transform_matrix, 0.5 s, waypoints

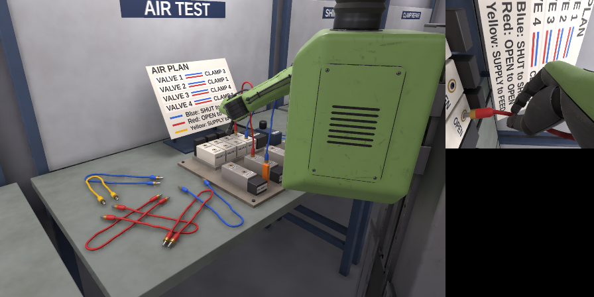R 373 -646 1004, -25 -81 -52, 87 -42 24, 0, tips 19 38 125, 21 57 126, 6 33 91, -10 40 107. Base. Camera 101 489 1361, 26 -88 -39, -96 -28 0
matrix: 0.415 0.875 -0.251 0.373 0.398 -0.422 -0.815 -0.646 -0.818 0.238 -0.523 1.004; gripper: 0.000; thumb: 0.019 0.038 0.125; index: 0.021 0.057 0.126; middle: 0.006 0.033 0.091; ring: -0.010 0.040 0.107
base: 0.000 0.000 0.000

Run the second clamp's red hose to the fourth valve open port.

matrix: 0.414 0.875 -0.251 0.373 0.399 -0.422 -0.814 -0.646 -0.818 0.237 -0.524 1.003; thumb: 0.019 0.036 0.125; index: 0.021 0.060 0.125; ring: -0.010 0.042 0.111
